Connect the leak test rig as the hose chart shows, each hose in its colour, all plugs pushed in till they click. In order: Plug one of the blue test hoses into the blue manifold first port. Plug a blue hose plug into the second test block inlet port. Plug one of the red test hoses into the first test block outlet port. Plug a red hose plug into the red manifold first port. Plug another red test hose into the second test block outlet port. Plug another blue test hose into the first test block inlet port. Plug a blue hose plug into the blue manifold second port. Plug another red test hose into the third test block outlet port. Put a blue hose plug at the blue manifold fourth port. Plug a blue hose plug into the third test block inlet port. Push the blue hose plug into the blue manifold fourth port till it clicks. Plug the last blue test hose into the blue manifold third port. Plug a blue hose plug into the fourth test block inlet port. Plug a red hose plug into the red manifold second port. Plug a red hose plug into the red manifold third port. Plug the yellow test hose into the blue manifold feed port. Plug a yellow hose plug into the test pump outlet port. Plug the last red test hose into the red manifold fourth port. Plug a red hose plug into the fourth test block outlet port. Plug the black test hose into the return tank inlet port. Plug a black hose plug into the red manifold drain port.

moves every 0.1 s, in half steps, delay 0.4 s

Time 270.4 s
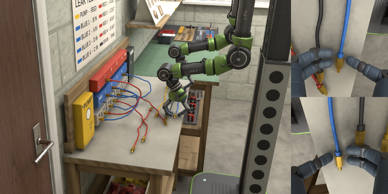C523 R557688717494600502403493522023t500480628i512520630m488520630e624603712 L538688625494600501597506478023t500520628i512480631m488480631e602603604

Ri500496500m500495500 Lt500498502i500505500m500505500
Rt500503501i500495500m500495500 L499508502t500497502i500505500m500505500
Rt500503501i500495500m500495500 Lt500497502i500505500m500505500
Ri500495500m500498500 Li500505500m500501500
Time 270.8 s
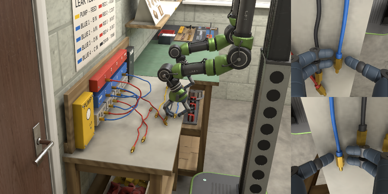C523 R557689716493600501403493522020t500482628i512519630m488519630e624603712 L539688625495600501597506478019t500517627i512482631m488481631e602603604

Rt500498501i500495500m500501500 Lt500500501i500502499m500503499
R500506500i500495500 L497504501t500494497i500506496m500507496
R500502500t500501500i500499499m500498499 L497502501t500489494i500510494m500512494
R501498498t500507497i500496498m500493497 L498496499t500488493i500511494m500512494
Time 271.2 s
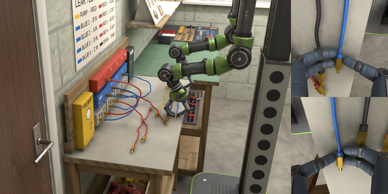C523 R557689716493600502403493522012t500486628i512515630m488514631e624603712 L539688625494600501597506478011t500514628i512487631m488485631e602603604

R503492499t500512494i500493496m500489495 L500488500
R502484496501500503500t500512493i500492496 L504480500500500504500
R504474495501502507500t500508495 L506472501503500508500t500491495
R504460491503502514500t500507497i500492496m500491496 L508458506504500515500t500491495m500510495
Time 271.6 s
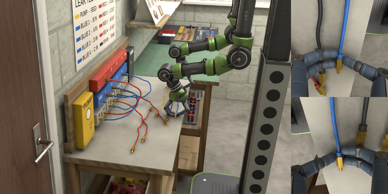C523 R557689716493600501403493522011t500485628i512512630m488515631e624603712 L538688625494600501597506478008t500513627i512488630m488487630e602603604

R505450489503502519500t500505498i500493496m500493496 L511446509505500518500
R502460490 L509456508504500515500
R502478494i500493496m500492496 L507476505
hold
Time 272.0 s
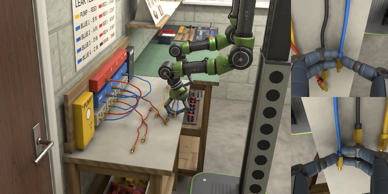C523 R556686716491600502403491523005t500490626i512512630m488512630e626603712 L538685625491600502597509478005t500511626i512490630m488488630e604603603

hold
hold
hold
hold
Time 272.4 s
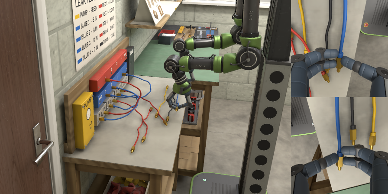C523 R557680715484599503404483523005t500490626i512511630m488512630e632603712 L540678626484599504596517478005t500511626i512490630m488488630e611602601

hold
R503500499 L503500499
R501502498
L500502500
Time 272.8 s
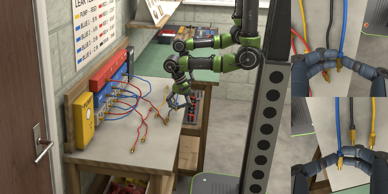C523 R556680715484599503404484523005t500490626i512511630m488512630e632603712 L539679626484599504596517478005t500511626i512490630m488488630e611602601

hold
hold
hold
R496492498500496504500 L495492502501504503500
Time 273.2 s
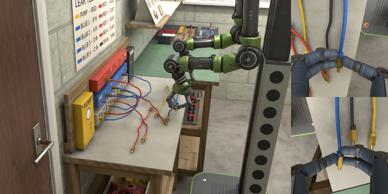C523 R557680715484599503404484523005t500490626i512511630m488512630e632603712 L539679626484599504596517478005t500511626i512490630m488488630e611602601

R487482499501488507500 L487484505501512507500
R469466497503476512500 L470466509503528512500
R450450495505464518500 L454454515505542518500
R430436491506452522500 L439444524505556518500
R416428487505444524500 L429442532504564517500
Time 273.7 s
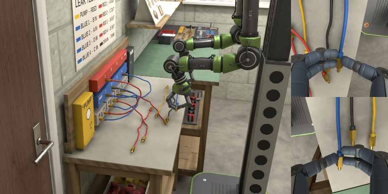C523 R556680714483599503404483522005t500490626i512511630m488512630e632603712 L539679626484599505596517478005t500511626i512490630m488488630e611602601

R410426482506438522500 L422444538501568513500
R408426480505436519500 L418450543500568511500
R407432479502436516500 L415458546498568506500
R404438476502438512500 L411464549496566500500
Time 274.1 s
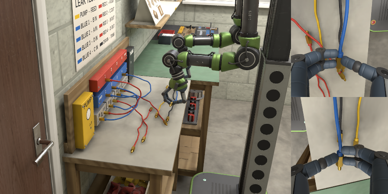C523 R548672714474597501404474504004t500490626i512511630m488512630e631603712 L532672629477597512587526458005t500511626i512490630m488488630e610602601

R399448471499440506500 L410470552492562494500
R398460469498442504500 L411476553491560490500
R399478462497442507500 L412484556491558490500
R403494458495442511500 L415490555495558491500
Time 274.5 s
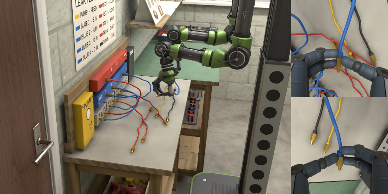C523 R532660710464593491413463468004t500490626i512511630m488512631e623603713 L518663636478595521562531428005t500511626i512490630m488488630e599603605

R404516456493442512500t500507497i500492496 L420492554499558497500
R406534461490440513500t500508496i500491495m500491495 L425494552503556499500
R416556468488440512500t500509495i500490494m500490494 L433494549504552502500
R429574473486440511500t500510494m500489494 L440494543502544501500
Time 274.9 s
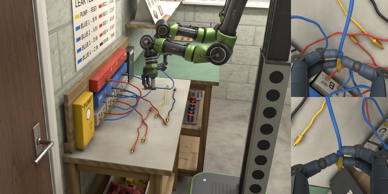C523 R514653705466591478431460440004t500490626i512511630m488512631e607601712 L502659645491597523532525409005t500511626i512490630m488488630e580601613

R441584481487444510500 L453494534502536501500
R449586487487448510500 L463494525502528501500
R455574493490458509500 L476494516502520501500
R460558498491470505500 L484494511501512503500
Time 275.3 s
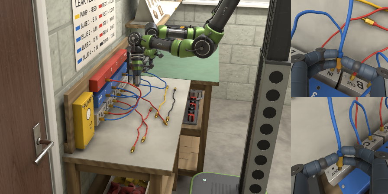C523 R497658697471588461459452422004t500490626i512511631m488512631e593598710 L488659654501597525501525403005t500511626i512490630m488488630e566595621

R470532500495484502500 L494496504501506503500
R478514501 L499498502
R490502502501498503500 L502498501
Rt500507497i500492496m500491496
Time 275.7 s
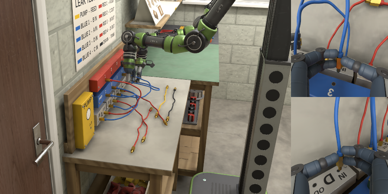C523 R487672694482583447488445418004t500490626i512511631m488512631e578591711 L481658659506597525482526405005t500511626i512490630m488488630e558591625

Ri500493496m500492496
Rt500506497
Ri500492495
hold
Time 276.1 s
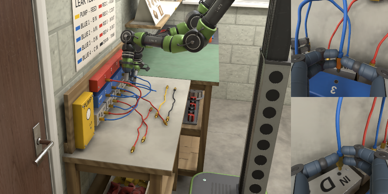C523 R482677694486581444494442418004t500490626i512511631m488512631e569585712 L479658660506597525479526406005t500511626i512490630m488489630e558591625

R497498501500502500500
R490500502500506500500
R486498503499508502500
R483498504
R483498504
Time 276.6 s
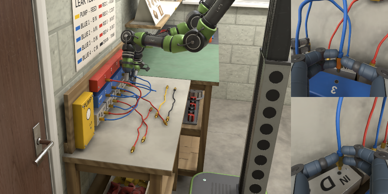C523 R482677694485582444495443418004t500490627i512511631m488512631e569586712 L479658660506597525479526406005t500511626i512490630m488489630e558591625

R481496503
R486498503
Lm500510493
Rt500508496i500491495m500490495
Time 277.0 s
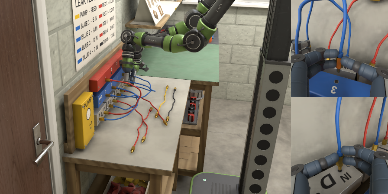C523 R480677694483581444492442419004t500490627i512511631m488512631e567584712 L479658660506597525479526406005t500511626i512490630m488489630e558591625

Rt500509495i500490494m500489494
Rt500511494i500489493m500488493
hold
hold
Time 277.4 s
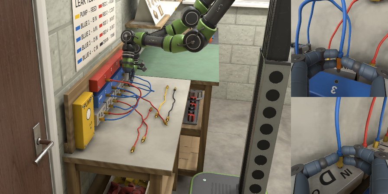C523 R477677695483581444492442419004t500490627i512511631m488512631e561580712 L480658660506597525479526406005t500511626i512490630m488489630e558591625

R495494502502504505500
R492492503502506510500
R487492505502506510500
R485492504
R481492505
R478492506
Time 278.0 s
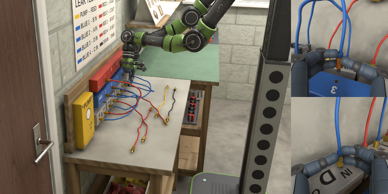C523 R477677695482581445492443418004t500491627i512511631m488512631e562580712 L479658660506597525479526406005t500511626i512490630m488489630e558590625

R481492505499502502500
R485492504
hold
hold
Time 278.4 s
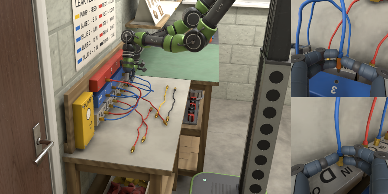C523 R476677695478581446492443418004t500491627i512511631m488512632e563581712 L480658660506597525479526406005t500511626i512490630m488489630e557590625

hold
R493492501
R498492499
Rt500505496i500493495m500492494 L501500503
